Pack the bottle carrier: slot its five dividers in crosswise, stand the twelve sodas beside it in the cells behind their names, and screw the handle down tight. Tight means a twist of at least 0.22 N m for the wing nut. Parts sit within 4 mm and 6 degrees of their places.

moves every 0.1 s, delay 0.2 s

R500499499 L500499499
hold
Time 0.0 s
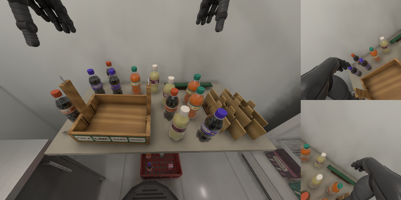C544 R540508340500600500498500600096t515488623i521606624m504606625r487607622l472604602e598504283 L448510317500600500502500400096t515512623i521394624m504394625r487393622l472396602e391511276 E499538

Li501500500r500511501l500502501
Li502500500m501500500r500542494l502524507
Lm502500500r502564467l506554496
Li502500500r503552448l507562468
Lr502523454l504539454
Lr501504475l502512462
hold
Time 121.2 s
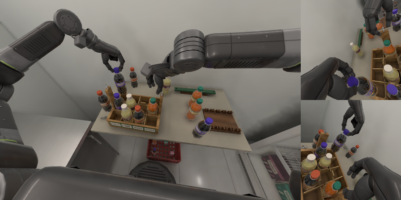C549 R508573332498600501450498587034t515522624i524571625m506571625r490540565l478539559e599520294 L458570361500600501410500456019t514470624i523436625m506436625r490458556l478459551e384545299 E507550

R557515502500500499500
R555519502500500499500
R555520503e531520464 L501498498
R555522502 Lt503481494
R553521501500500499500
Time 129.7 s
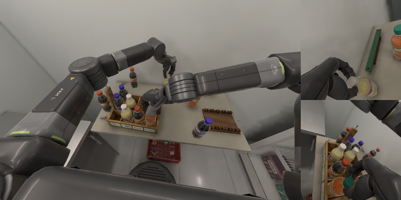C549 R500594318499600499430500571024t516526624i524565625m505565625r490543556l478542551e595529299 L528598388500600500423500436023t515473624i524435625m506435626r490460566l479461560e446552327 E507550

Rt499500500i499502500r500499504l500499503 Lt501488497m500506498
R500493499l500499502 L498494498t501488497i500506499m500507498r500500497l501500497
R501482499r500498503l500500502 L494483497t501488497r500500497
R505474499500499500500t500501500r500498504 L485472492t501486496l501499498
R513474497500497500500 L472467483t501484495i499507498m499508497r500500497l500500498e464483498
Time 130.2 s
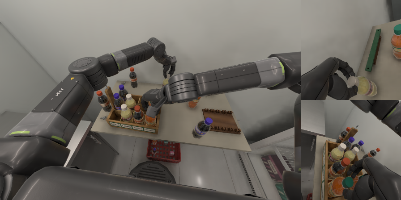C549 R500594317499600499430500571035t515521624i524571625m506571625r490541561l478540555e596529299 L528598388499600500423499436021t515471624i524434625m506435625r490460563l479461557e446552326 E507550

R525479494500494500500l500500502 L462469476500501499500t501482494i498508497m499509496l500500498e453484495
R538486491501491500500r500501501 L456472472r500500497l500500498
R548493489500489500500r500501501 L453475471t501482494i498510497m500511496r500499497l500499498
R554497488500489500500l500500501 L451473472
R555501489500488499500e544518452 L450475473
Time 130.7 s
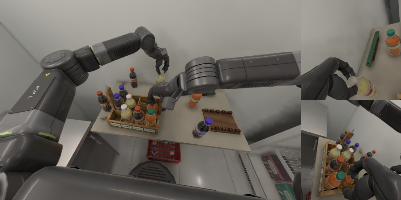C550 R510583316499600500425500566034t515522624i523571625m506571625r490540565l478540558e607525289 L515585380500600500423501436020t515470624i524435625m506436625r490460559l479461553e428545324 E507550

R555504490500488499500e540520449 L450478472r499499499l500499499
R554506491500488499500l501499501e533523450 L450481471
R555507490500488499500e528525449 L450484472
R554507489500488499500e522523451 L455488474r500498499l500499499
R553506489500489500500e516518453 L463492476
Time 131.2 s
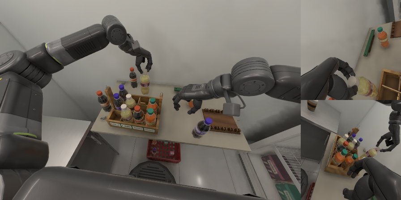C549 R537584311499600500413499549034t515522624i523571625m506571625r490540566l478540559e629535265 L490574366501600501423501436020t515470624i524435625m506436625r490459557l478459551e402542314 E507550

R546506490500491500500 L475495482
R537505492 L488498490
R525503494 L496498497500500500500
R513501497
hold
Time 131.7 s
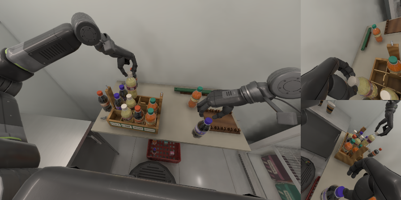C549 R562588307499600501406499535034t515522624i523571625m506571625r490540566l479539560e637544243 L474571357500600500423500436020t515470624i524435625m506436625r490457556l478458551e389543305 E507550

hold
hold
hold
R499499499
hold
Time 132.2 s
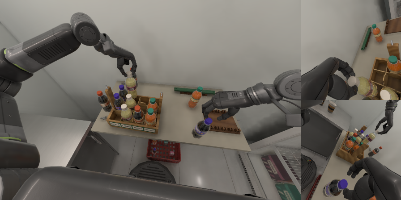C549 R565588306499600500406499535034t515522624i523571625m506571625r490540566l479539560e637545240 L474571357500600500423500436020t515470624i524435625m506436625r490457556l478458550e389543304 E507550

hold
R499499499
hold
hold
hold
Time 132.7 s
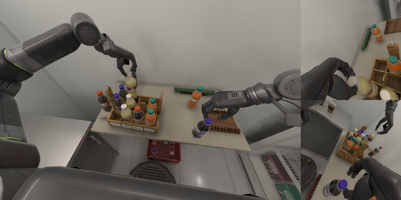C549 R565588306499600500406499535034t515522624i523571625m506571625r490540566l479539560e637545240 L474571357500600500423500436020t515470624i524435625m506436625r490457556l478458550e389543304 E507550

hold
L501508499500500499500
L502518498499500498500
L501527498
R499500500 L500529498e495509496
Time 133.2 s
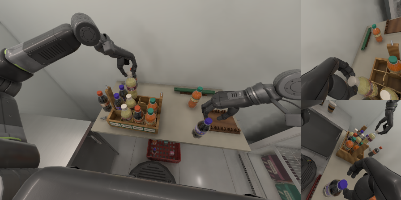C549 R565588306499600500406499535034t515522624i523571625m506571625r490540566l479539560e637545240 L474572357501600500423501436020t515470624i524435625m506436625r490457556l478458550e388543304 E507550

R499507500 L500532497
R499515500t500503500i500497500m500498500 L500532498
R500520499500500499500i500499500m500499500 L499530498
R500519498t501508498i500496499m500497499r500500499l500500498 L499524499t501486496i499507498m500508497
R499513498t500504500i500496500m500496500r499500500l500500499 L500514499t500495499i500503499m500503499
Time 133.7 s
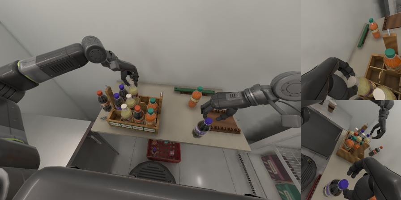C549 R565590306500600500406499535034t515522624i523571625m506571625r490540566l479539560e637546241 L475586356502600499423501436020t515470624i524435625m506436625r490457556l478458550e387549303 E507550

R499506499500500500500t500504500i500495500m500496500l500500501 L500505499t500501500i500499500m500499500
R500502499t500497501m500496501r500500501l500500501 Lt500501500
Rt500497500m500496500 L499500499t500501500i500498500m500498500
Ri500501500m500495500 Lt500502500i500497500m500498500
Ri500501500m500495500 Lt500505500i500495500m500493500r500501501l500501501
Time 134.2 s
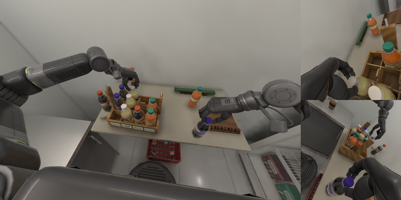C549 R565597306500600500406500535023t515527624i524565625m506566625r490540566l479539560e637547241 L475595356502600499423501436023t515473624i524434625m506435626r490457556l478458550e386552303 E507550

Rt501508499i500497499m500498499r500500499l500500499 Lm500494500r500501502l501503503
Rt501515497i499493498m500496498r500500497l501500497 Li500498500m500496500r500502506l500501504
Rt501511498i500495499m500498498 L501499498500500501500t500498500m500502500r500502509l501502508
Rt500509498i499495499m500495498r500500497 L502499496501500502500t500492499i499503500m500505499r500501507l501501506
Rt501511498i499494499m500494498r500500497l501500497 L502499495501500502500t500498500i500501500m500502500r500500505
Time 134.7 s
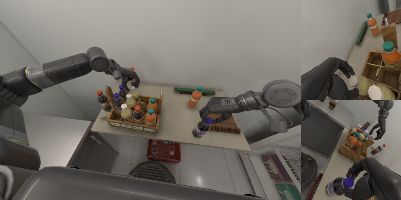C549 R565597306500600500406500535021t515527624i524564625m506564625r490540565l479539559e637547241 L475595356502600499423501436034t515477624i524429625m506428626r490458558l478460553e386552303 E507550

Rt501513496i499493498m499493497 Lt500496500i500504500m500505500
Rr500500497 Li500504500m500504500r500500501l500500501
Ri499494498r500500497l500500498 Li500504500m500505500
Rt501513497l500500498 Lt500502500i500504500m500501500
Rr500501497l500501498 Li500504500
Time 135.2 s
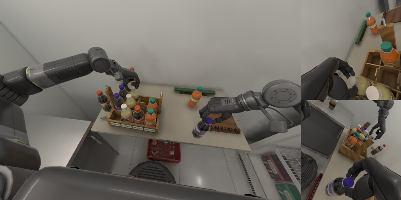C549 R565597306500600500406500535020t515528624i524563625m506563625r491540561l480539555e637547241 L475595355500600500423500436024t515473624i524432625m506434626r490459566l479461559e387551303 E507550

L500499499i500505500
Lt500495499i500501499m500503499
Rt500513497r499501499l500501499 L500497499t501488498i499503499m500506498r500500497l500499498
L499496499t501489498i499502499m500505498l501500497
L499495499i499504499m500505498r500500497
